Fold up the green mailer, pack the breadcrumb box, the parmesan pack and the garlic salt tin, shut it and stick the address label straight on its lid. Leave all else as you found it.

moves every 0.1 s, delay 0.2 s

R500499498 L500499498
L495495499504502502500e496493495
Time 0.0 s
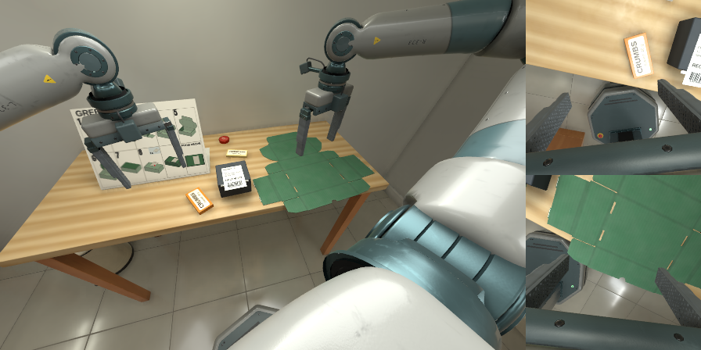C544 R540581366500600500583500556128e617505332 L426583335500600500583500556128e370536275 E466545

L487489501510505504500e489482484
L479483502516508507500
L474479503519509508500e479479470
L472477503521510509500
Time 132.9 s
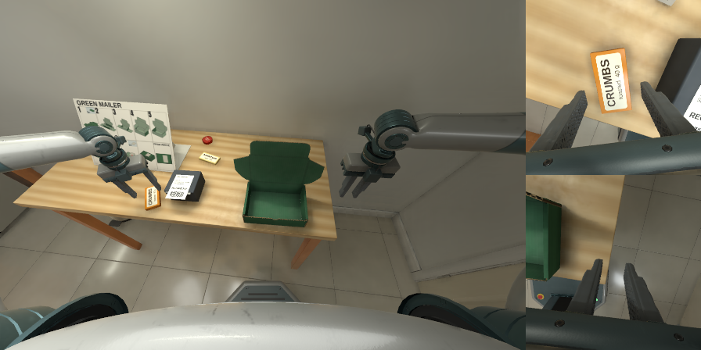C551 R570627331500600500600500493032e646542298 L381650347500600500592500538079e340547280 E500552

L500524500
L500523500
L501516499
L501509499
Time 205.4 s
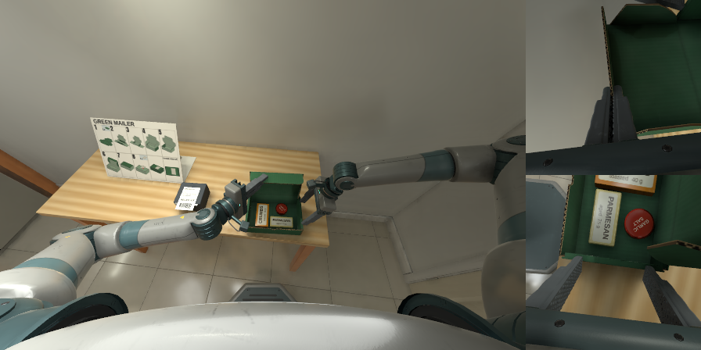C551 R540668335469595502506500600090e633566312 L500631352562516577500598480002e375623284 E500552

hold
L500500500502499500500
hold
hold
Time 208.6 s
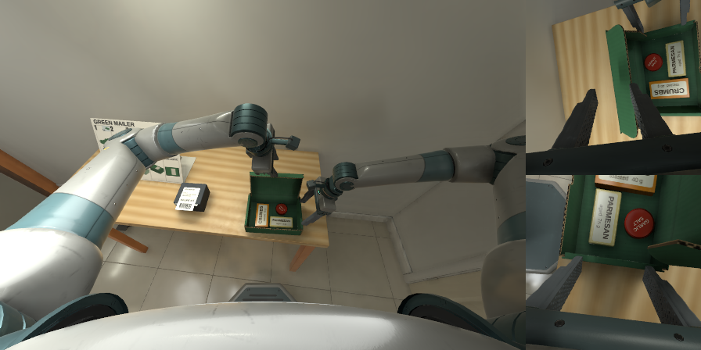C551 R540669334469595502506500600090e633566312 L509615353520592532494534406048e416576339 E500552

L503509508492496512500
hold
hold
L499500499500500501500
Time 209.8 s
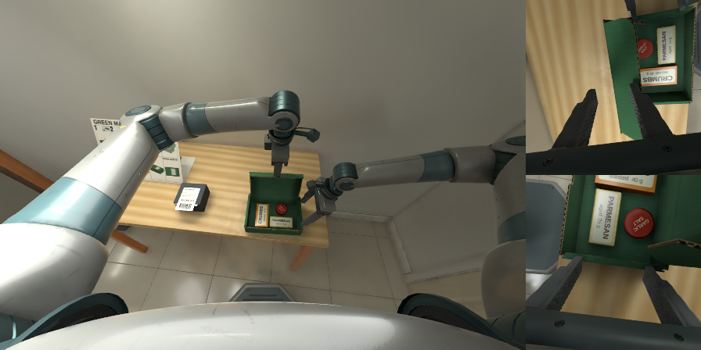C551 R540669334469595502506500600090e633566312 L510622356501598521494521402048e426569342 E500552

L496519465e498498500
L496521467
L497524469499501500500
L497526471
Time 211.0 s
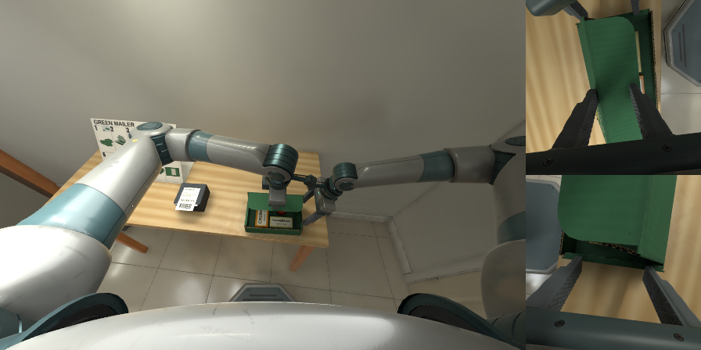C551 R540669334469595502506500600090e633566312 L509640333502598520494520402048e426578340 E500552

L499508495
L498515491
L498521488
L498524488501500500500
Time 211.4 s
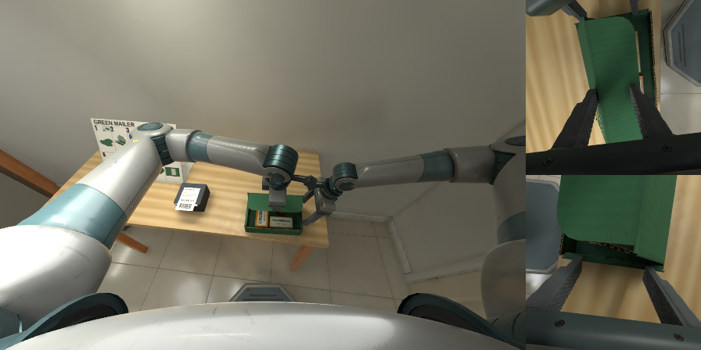C551 R540669334469595502506500600090e633566312 L509641332501598520494520402048e426579340 E500552

L498524489503500500500
L498525490506500500500
L498523492509500499500e506514496
L498521493512500499500
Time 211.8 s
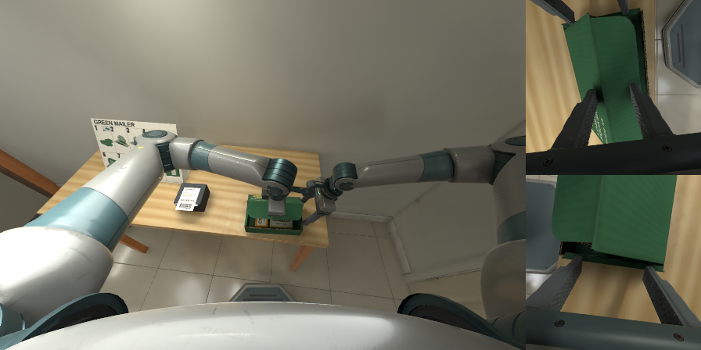C551 R540669335469595502506500600090e633566312 L509648329502598521494521403049e426584338 E500552

L499520494513500499500
L499518495513500499500
L499513497
hold
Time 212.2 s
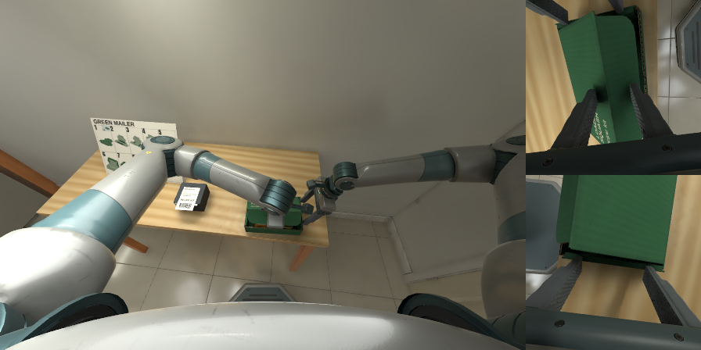C551 R540668335469595502506500600090e633566312 L508654326502594533494533406049e428587337 E500552

hold
L499501501501500500500
hold
hold
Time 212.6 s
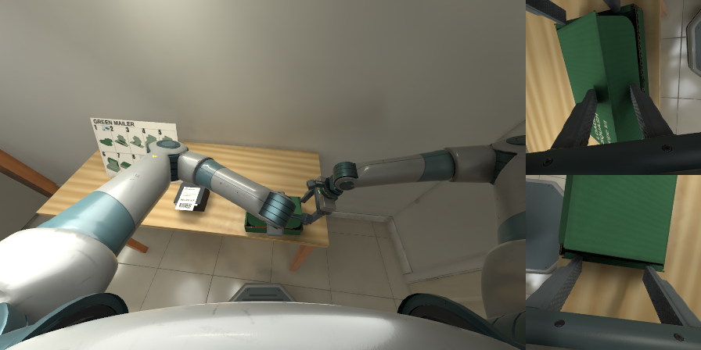C551 R540668335469595502506500600090e633566312 L508656325503592538494538408049e430590336 E500552

L499503503502500500500
L499505505503500500500
L499508505505500500500
L499508504506500500500
L499507503
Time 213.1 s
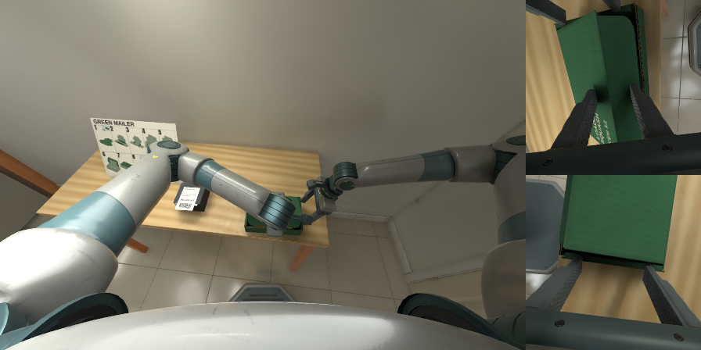C551 R540668335469595502506500600090e633566312 L508657325503592540494540409049e431591336 E500552

hold
hold
hold
hold
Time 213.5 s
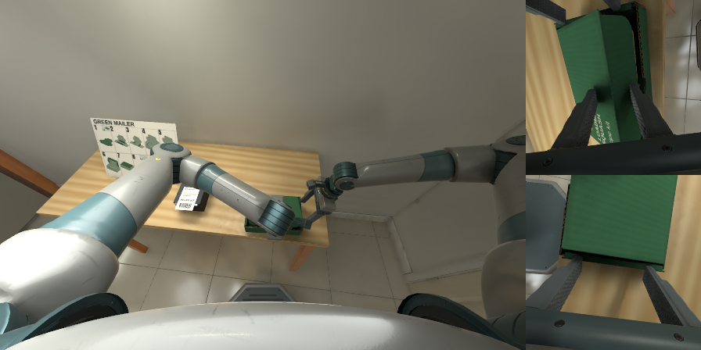C551 R540668335469595502506500600090e633566312 L508659326503590544494544410049e431593335 E500552

L499504500503500500500
L499508498505500500500
L499510497506500500500
L499511496
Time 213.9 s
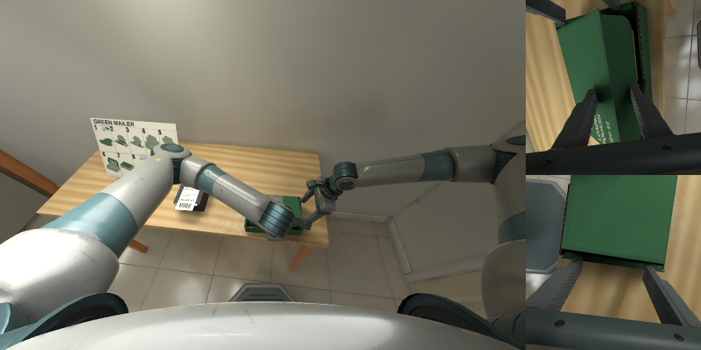C551 R540668335469595502506500600090e633566312 L508659325503589545494545411049e431593335 E500552

L499509496497500500500
L499508495489500501500
L499507495481500501500
L499506496477500502500
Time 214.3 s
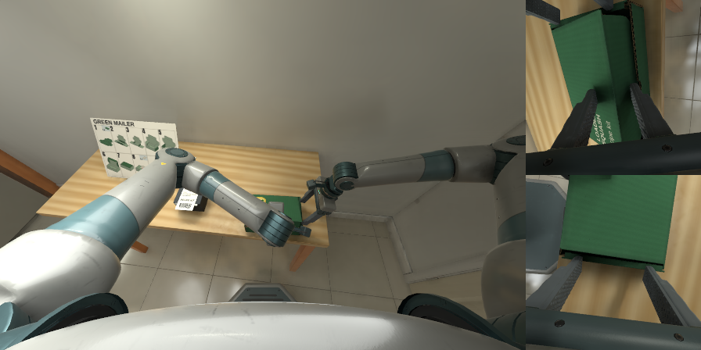C551 R540668335469595502506500600090e633566312 L508662324503588547494547412049e433596334 E500552

L499506496474500502500
L499505496474500501500
L499505496474500501500
L500505497474500501500
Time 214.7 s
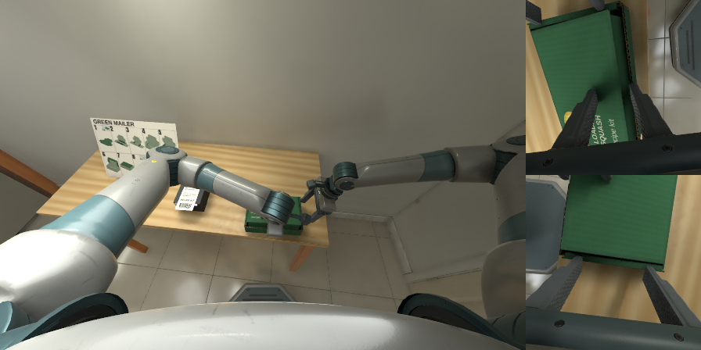C551 R540668334469595502506500600090e633566312 L508665323501598521493521403048e427594334 E500552

L500505498476500501500
L500505499478499501500
L500505499484499500500e498500500
L500505499490500500500
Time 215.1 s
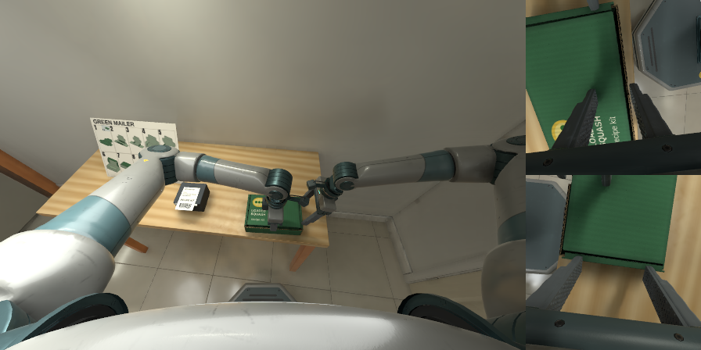C551 R540668334469595502506500600090e633566312 L508666322500600498493498400048e425593334 E500552

hold
hold
hold
hold
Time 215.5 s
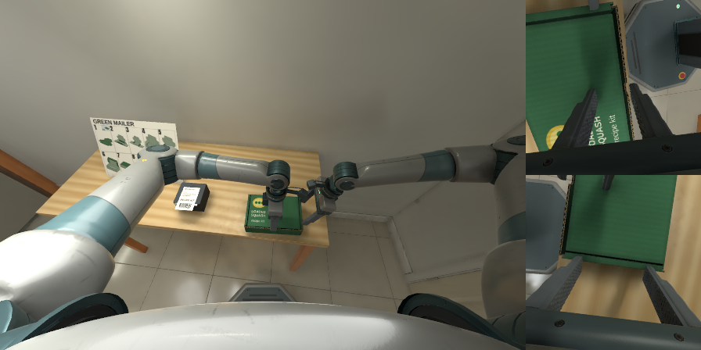C551 R540668334469595502506500600090e633566312 L508667322499599486493486401048e424593334 E500552

L499493499502500500500
L498486499505500500500
L495482500511500500500
L491483501516500499500
L488485501520500499500
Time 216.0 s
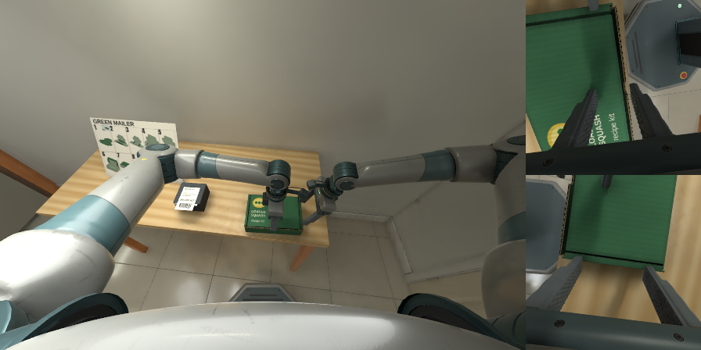C551 R540668334469595502506500600090e633566312 L508665322499599489493489401048e424592334 E500552

L487486502522500498500
L487486502524500498500
L487487501523500498500
L491490500517500499500
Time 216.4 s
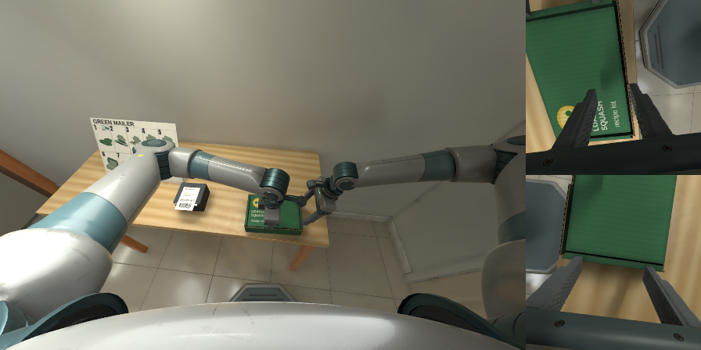C551 R540668334469595502506500600090e633566312 L504660323501599513493513401048e422589336 E500552

L495493500
hold
hold
hold
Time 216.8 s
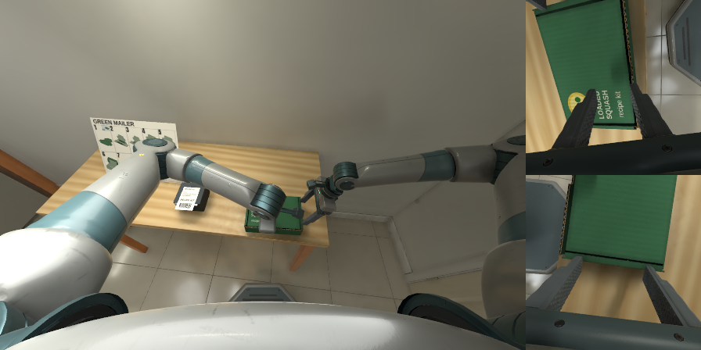C551 R540668334469595502506500600090e633566312 L502658323502596527494527404048e422589336 E500552

R501503498 L495499502506500499482
R501499498 L491498504513500499500
R501495498 L488497505518500499500
R501491498 L488496505519500499500
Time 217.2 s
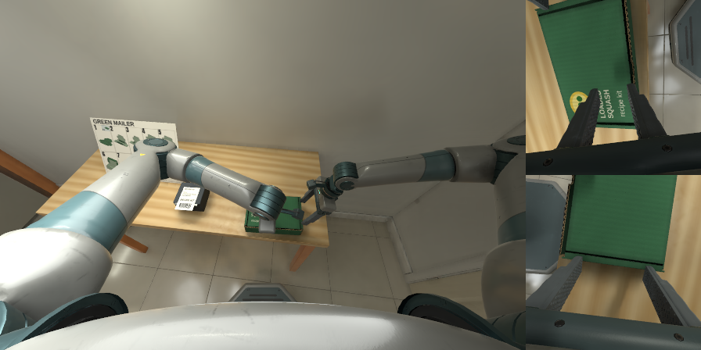C551 R540668334469595502506500600090e633565312 L501657323502595532494532405030e422589335 E500552

L492497503515500499500e498515493
R499493499 L495498501e493524487
Le489532482
Le488535480
